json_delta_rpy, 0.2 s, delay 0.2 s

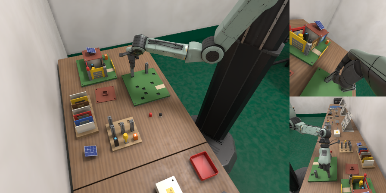R 234 -541 912, -1 -1 -100, -57 -82 1, 3, tips 20 41 148, 21 74 150, 8 54 76, -14 52 68. Base. Camera 914 95 1675, -52 -41 -75, -63 78 1

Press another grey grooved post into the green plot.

{"arm": {"position": {"x": 0.2, "y": 0.6, "z": -3.3}, "rotation": {"roll": -0.9, "pitch": 0.2, "yaw": 0.6}, "grip": 0.00}}
